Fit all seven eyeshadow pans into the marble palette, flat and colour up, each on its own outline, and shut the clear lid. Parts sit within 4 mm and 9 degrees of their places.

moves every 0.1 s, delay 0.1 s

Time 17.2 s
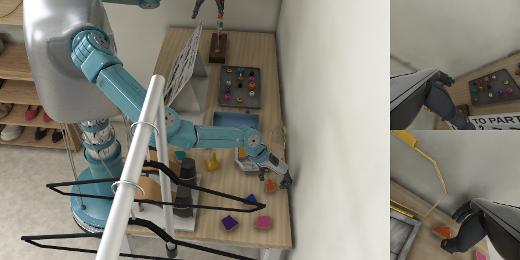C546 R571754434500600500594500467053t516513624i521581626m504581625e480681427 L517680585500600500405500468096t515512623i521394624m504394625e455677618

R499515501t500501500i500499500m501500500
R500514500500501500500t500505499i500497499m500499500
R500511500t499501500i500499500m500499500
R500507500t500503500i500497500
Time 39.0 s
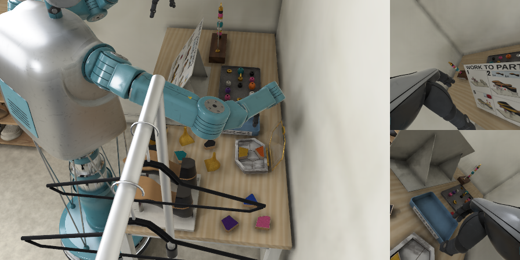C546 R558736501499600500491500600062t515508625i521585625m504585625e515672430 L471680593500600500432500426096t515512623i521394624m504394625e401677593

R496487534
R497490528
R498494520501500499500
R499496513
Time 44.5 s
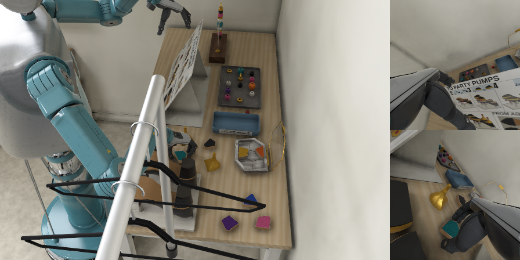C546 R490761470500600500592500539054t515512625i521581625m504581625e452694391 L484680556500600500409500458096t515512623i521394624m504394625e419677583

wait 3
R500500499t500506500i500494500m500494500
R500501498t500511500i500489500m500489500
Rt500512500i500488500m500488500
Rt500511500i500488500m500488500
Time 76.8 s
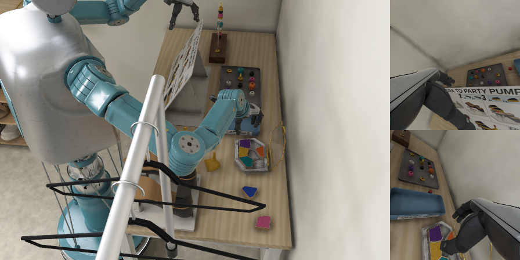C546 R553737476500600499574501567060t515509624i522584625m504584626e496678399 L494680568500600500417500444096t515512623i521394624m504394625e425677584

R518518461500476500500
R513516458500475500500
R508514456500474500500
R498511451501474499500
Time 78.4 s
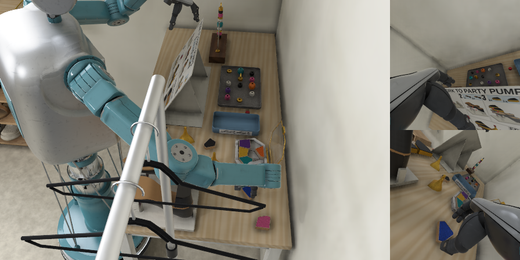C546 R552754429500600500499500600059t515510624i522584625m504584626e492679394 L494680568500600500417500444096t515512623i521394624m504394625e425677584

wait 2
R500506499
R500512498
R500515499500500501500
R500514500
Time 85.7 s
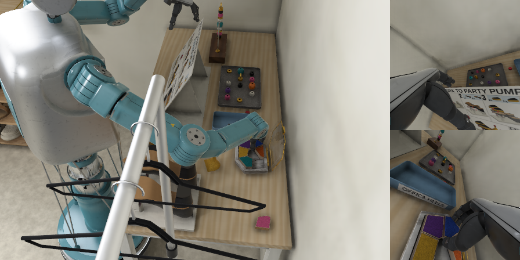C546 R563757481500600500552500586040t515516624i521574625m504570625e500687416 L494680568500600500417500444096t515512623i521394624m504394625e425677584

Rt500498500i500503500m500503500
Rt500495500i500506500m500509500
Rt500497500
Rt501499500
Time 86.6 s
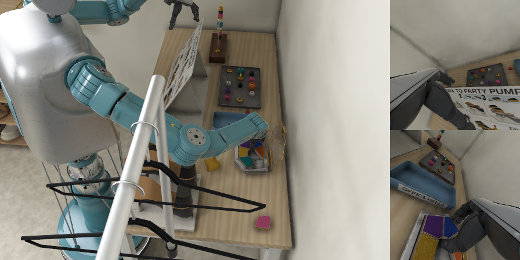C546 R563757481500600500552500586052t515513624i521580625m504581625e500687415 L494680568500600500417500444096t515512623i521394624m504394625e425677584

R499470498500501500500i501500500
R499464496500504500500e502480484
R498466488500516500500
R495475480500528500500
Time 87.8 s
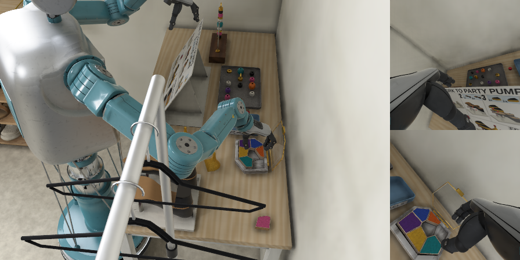C546 R558739459500600500600500502052t515513624i522580625m504581625e495677397 L494680568500600500417500444096t515512623i521394624m504394625e425677584

R497505463500536501500
R498506457500536501500e499498497
R498507454499536501500
R499508452499536500500
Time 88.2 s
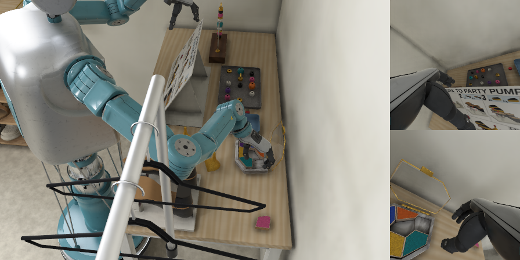C546 R557741441500600500583500445052t515513624i522580625m504581625e494677395 L494680568500600500417500444096t515512623i521394624m504394625e425677584

R500509452500536500500
R501508452500536500500
R500508452500536501500
R500508453499535501500
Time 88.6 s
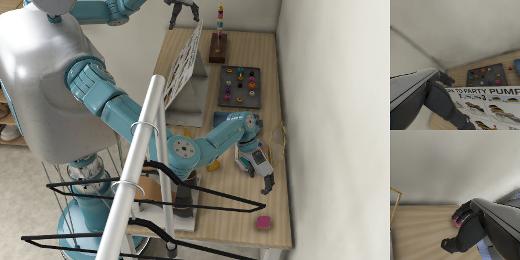C546 R557744423500600500549500413052t515513624i522580625m504581625e493677395 L494680568500600500417500444096t515512623i521394624m504394625e425677584

R500510456499532500500
R501513462500527500500
R504516472500517500500
R506517484499507500500
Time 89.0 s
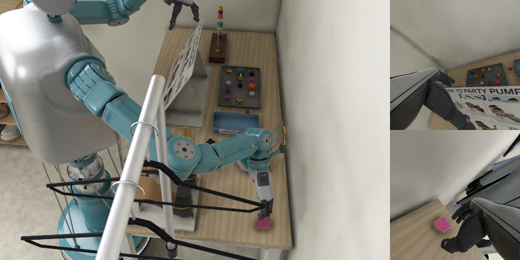C546 R557748404500600501504501400052t515513624i522580625m504581625e493680397 L494680568500600500417500444096t515512623i521394624m504394625e425677584

R505513493
R502508497
hold
R500501500
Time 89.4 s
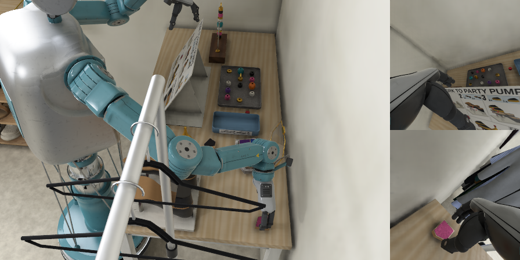C546 R559754399499600500497500400052t515513624i522580625m504581625e494683400 L494680568500600500417500444096t515512623i521394624m504394625e425677584

hold
hold
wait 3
R500506499t500498500i500503500m501502500
R500511499
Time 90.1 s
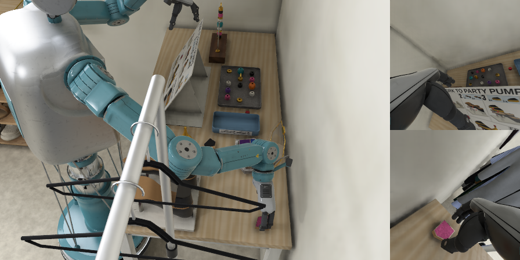C546 R559754399500600500498500400052t515513624i522580625m504581625e494683401 L494680568500600500417500444096t515512623i521394624m504394625e425677584

R500514500
R500514500m500501500
R500512500t500499500
R500508500
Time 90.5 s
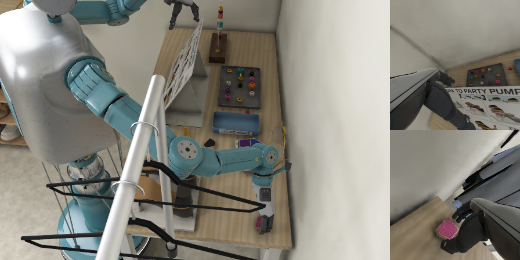C546 R559760399499600500498500400056t515511624i522583625m504583625e495686403 L494680568500600500417500444096t515512623i521394624m504394625e425677584

hold
hold
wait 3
Rt500506500i500494500m500495500
Rt500511500i500488500m500489500
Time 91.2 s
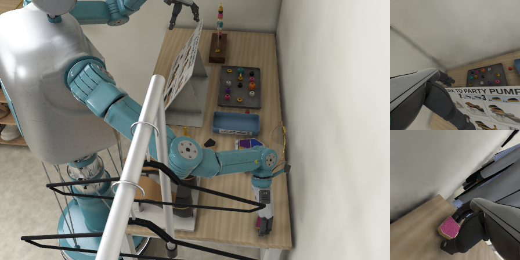C546 R559761399500600500498500400057t515511624i522583625m504583625e495687403 L494680568500600500417500444096t515512623i521394624m504394625e425677584

Rt500512500i500488500m500488500
Rt500511500i500489500m500488500
Rt500500499i499500500m500502500
Rt501505498i499498499m500502499
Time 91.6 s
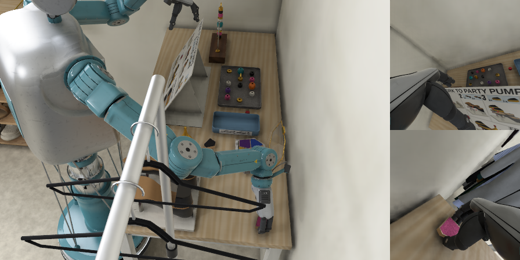C546 R559761399500600500498500400038t515519625i522573626m504571626e495686403 L494680568500600500417500444096t515512623i521394624m504394625e425677584

Rt501510498i499495499m500501499
Rt501510498i500493498m500498499
Rt500511499i500491499m500496500
Ri500490498
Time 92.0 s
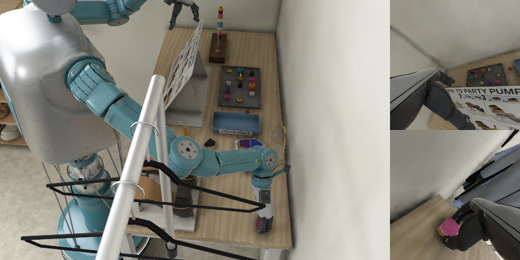C546 R559761399500600500498500400038t515520624i521574625m504573625e495687403 L494680568500600500417500444096t515512623i521394624m504394625e425677584

hold
Rt501511498m500497499
Ri500492499
R500495500e501494497
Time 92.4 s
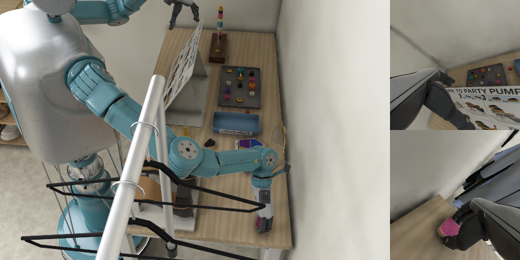C546 R559761399500600500498500400037t515520624i521573625m504572625e495687403 L494680568500600500417500444096t515512623i521394624m504394625e425677584

R499487501
R498477504
R496469508
R496471520500499500500
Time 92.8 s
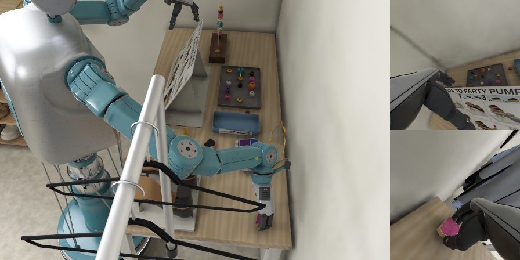C546 R558754400500600500498500400037t515520624i522573626m504572625e494682399 L494680568500600500417500444096t515512623i521394624m504394625e425677584

R500481537501497500500
R504491549501496500500
R505496553500495501500
R505499553500495501500
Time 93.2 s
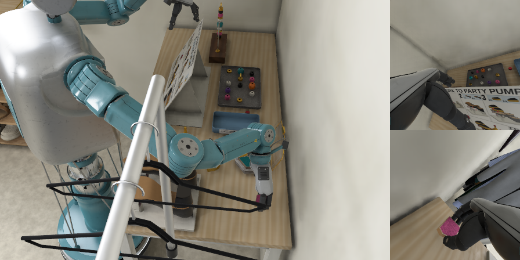C546 R558747414500600501501501400037t515520624i522573626m504572625e496682403 L494680568500600500417500444096t515512623i521394624m504394625e425677584

R505500553500495500500
R505500553500496500500
R504500553500496500500e510504539
R504502550500495500500e509502539
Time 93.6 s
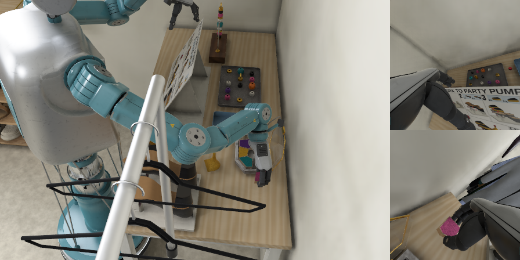C546 R560747436500600500508500400037t515520624i522573626m504572625e501687418 L494680568500600500417500444096t515512623i521394624m504394625e425677584

R505503545500496499500e506502538
R504507535500497499500
R502514521500498500500
R501516509t502511498i499491498
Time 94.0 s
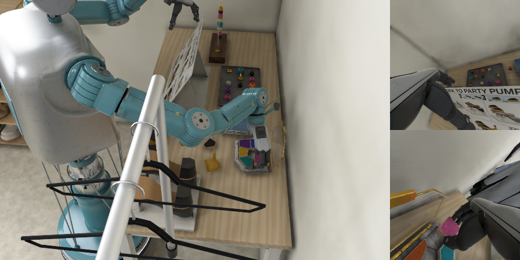C546 R562748456500600500514500401037t515520624i522573626m504572625e504688434 L494680568500600500417500444096t515512623i521394624m504394625e425677584

R500511503
R500506500
hold
hold
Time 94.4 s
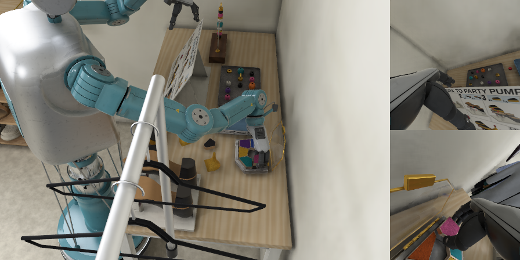C546 R562753458500600500515500401037t515520624i521573625m504572625e503689438 L494680568500600500417500444096t515512623i521394624m504394625e425677584

hold
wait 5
R500501500499499500500
R500502500
R500504500
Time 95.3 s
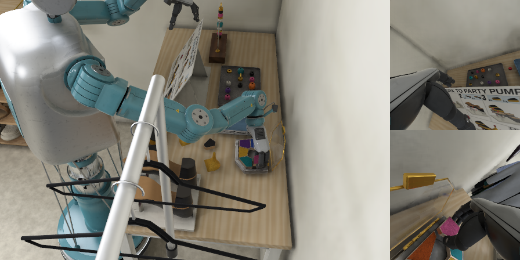C546 R562754458500600499516499401037t515520624i521573625m504572625e503689439 L494680568500600500417500444096t515512623i521394624m504394625e425677584

R500505500
R500504500
R499502501
R499502502
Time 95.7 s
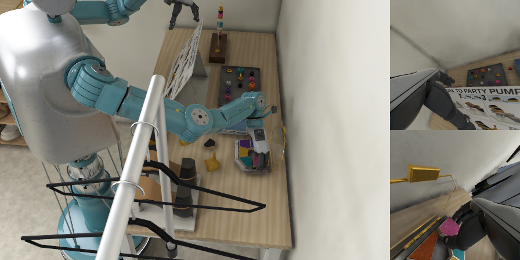C546 R562756458500600499516499401037t515520624i521573625m504572625e502690439 L494680568500600500417500444096t515512623i521394624m504394625e425677584

R499503502
R500504500
R501504500
hold
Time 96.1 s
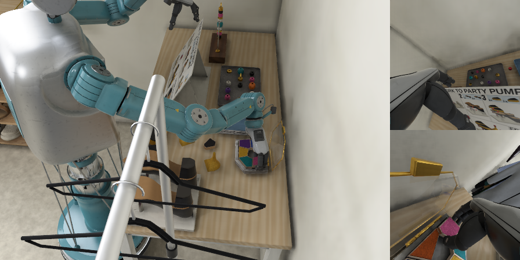C546 R562757458500600499516499401037t515520624i521573625m504572625e502691440 L494680568500600500417500444096t515512623i521394624m504394625e425677584

R500500500500500499500
hold
hold
hold
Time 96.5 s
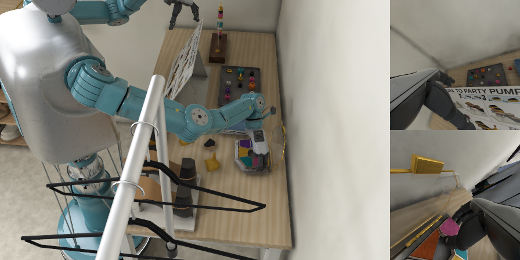C546 R562757458501600499516499401037t515520624i521573625m504572625e502691440 L494680568500600500417500444096t515512623i521394624m504394625e425677584

Rt500506499i500495499m500499500
Rt500501500i500499500m500499500
Rt500499500i500501500m500501500
Rt500499500i500502500m500502500
Rt500498500i500502500m500503500
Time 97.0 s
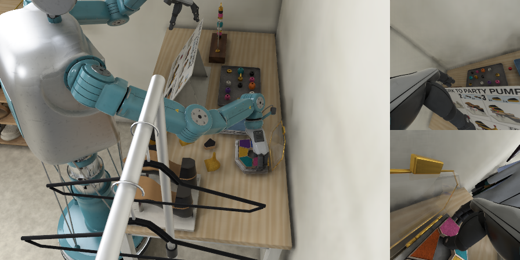C546 R562757458501600499516499401039t515518624i521574626m504572625e502691440 L494680568500600500417500444096t515512623i521394624m504394625e425677584

Rt500498500i500503500m500503500
Rt500497500i500503500m500503500
Rt500498500m500503500
Rt500499500
hold
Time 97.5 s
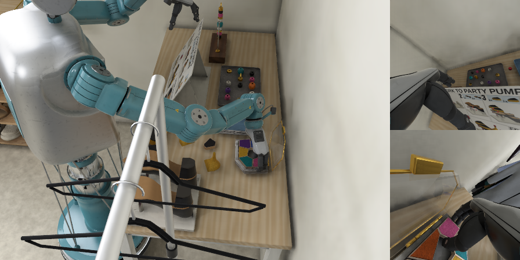C546 R562757458501600499516499401047t515515624i521578626m504578625e502691440 L494680568500600500417500444096t515512623i521394624m504394625e425677584

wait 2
R500489500
R499479501500498500500
R496477508500489500500
R491481515500479501500
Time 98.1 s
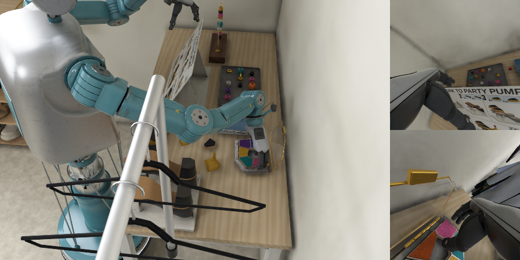C546 R562753458501600499517499401047t515515624i521578626m504578625e503690438 L494680568500600500417500444096t515512623i521394624m504394625e425677584

R486488521500472501500e499497477
R484495524500468501500e499497478
R483499525500465501500e498498480
R484500525500465500500e497498482
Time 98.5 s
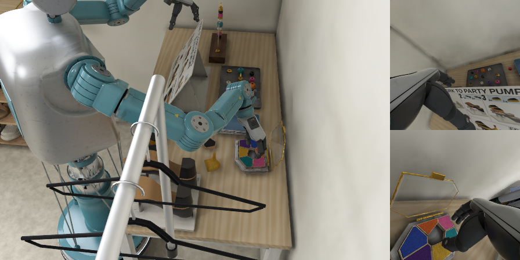C546 R557747467501600499552499415047t515515624i521578626m504578625e503688429 L494680568500600500417500444096t515512623i521394624m504394625e425677584

R483500524501465500500
R482500522501465501500
R480500518500466501500
R478501515500466500500
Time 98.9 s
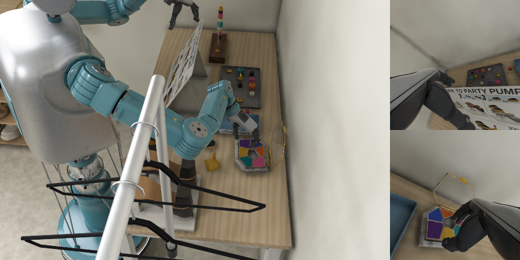C546 R548747478500600500591499459047t515515624i521578626m504578625e501687419 L494680568500600500417500444096t515512623i521394624m504394625e425677584

R476501512501465500500
R474500509501465501500e496488475
R473499507500466501500e496486475
R472499505500466501500e494486475
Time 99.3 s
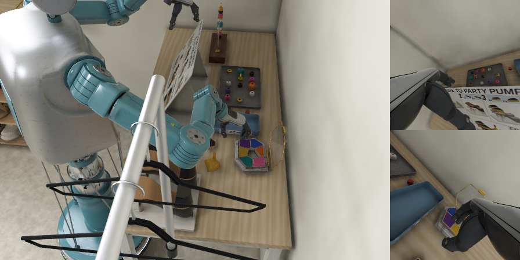C546 R539747482501600500600499503047t515515624i521578626m504578625e499684411 L494680568500600500417500444096t515512623i521394624m504394625e425677584

R470500503500465501500e493486476
R470501502500466501500
R473503502501469501500
R476505502501472501500
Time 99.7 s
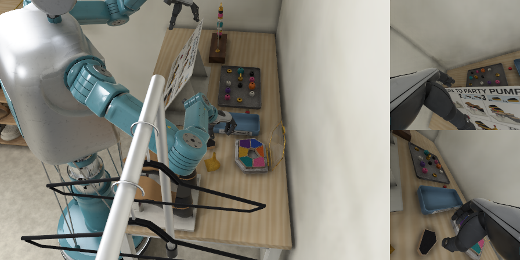C546 R526747484500600499586500551047t515515624i521578626m504578625e497679401 L494680567500600500417500444096t515512623i521394624m504394625e425677584

R483511501500479500500
R489515501500487500500
R495514501
R499509500
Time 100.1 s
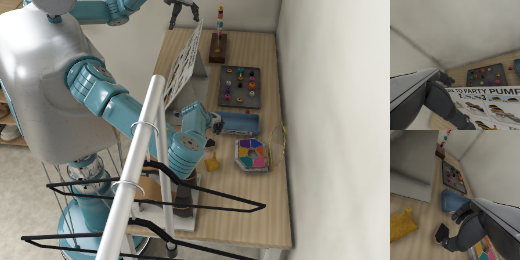C546 R518752485500600500565500576047t515515624i521578626m504578625e495678398 L494680568500600500417500444096t515512623i521394624m504394625e425677584

R500504500
hold
hold
hold
hold
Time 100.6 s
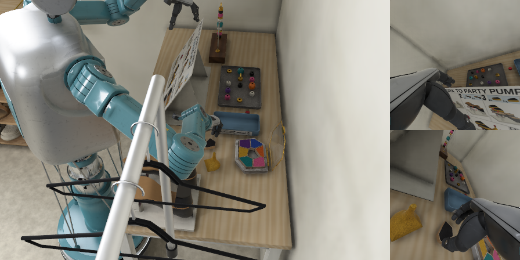C546 R518754485500600500565500576047t515515624i521578626m504578625e495679398 L494680568500600500417500444096t515512623i521394624m504394625e425677584

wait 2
R500502500t500495500i500505500m500506500
R500505500t500492500i500509500m500509500
R500507500
R501509499i500504500
R501511499
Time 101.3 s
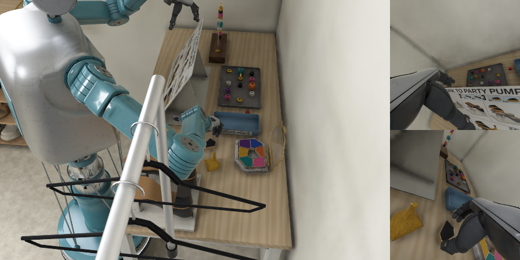C546 R518755485500600500565500576061t515509624i521585626m504585625e495679399 L494680568500600500417500444096t515512623i521394624m504394625e425677584

R500512500
R500511500
R500508500
hold
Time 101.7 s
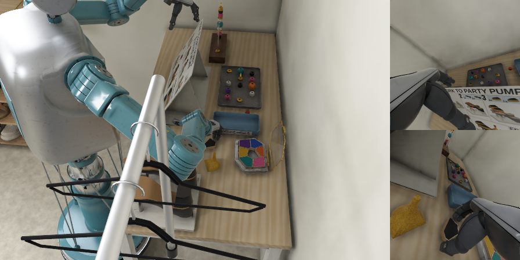C546 R518761484500600500565500576064t515508624i521586626m504587625e494682400 L494680568500600500417500444096t515512623i521394624m504394625e425677584

hold
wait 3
Rt500506500i500495500m500494500
Rt500512500i500490500m500489500
Rt500512500i500489500m500488500
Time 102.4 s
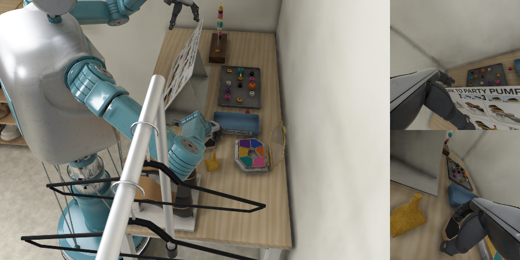C546 R518761484500600500565500576062t515508624i521585626m504586625e494682400 L494680568500600500417500444096t515512623i521394624m504394625e425677584

Rt500511500i500488500m500489500
Rt500501500i500499500m500501500
Rt501506499i500498499m500501499
Rt501512498i500496499m500500499
Rm500498499
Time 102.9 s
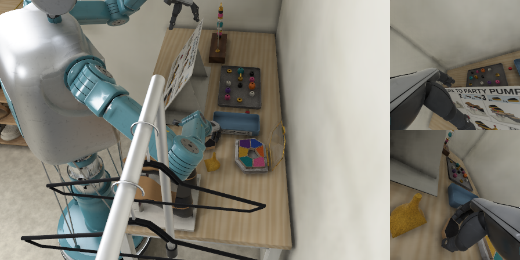C546 R518761484500600500565500576047t515515625i521578626m504578625e494682400 L494680568500600500417500444096t515512623i521394624m504394625e425677584

Rt500512498i499491499m500494499
hold
hold
R500492500
